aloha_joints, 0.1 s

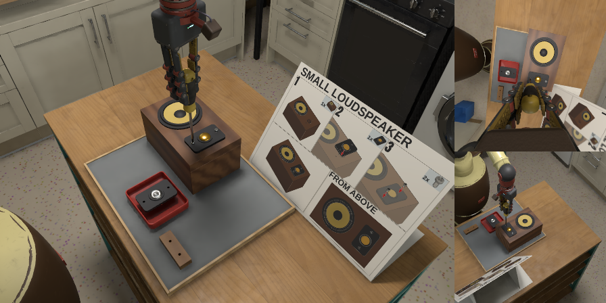R joints 14 3 24 88 0 65 -104, 556 -133 298, 0 0 -100, 100 -1 0, 30. Torso joints 255. Camera 120 -608 803, 52 43 -74, 64 -77 0
[0.252, 0.045, 0.416, 1.540, 0.003, 1.140, -1.819, 0.23, 0.255]

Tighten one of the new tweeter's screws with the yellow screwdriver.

[0.252, 0.050, 0.418, 1.539, 0.004, 1.133, -1.287, 0.16, 0.255]
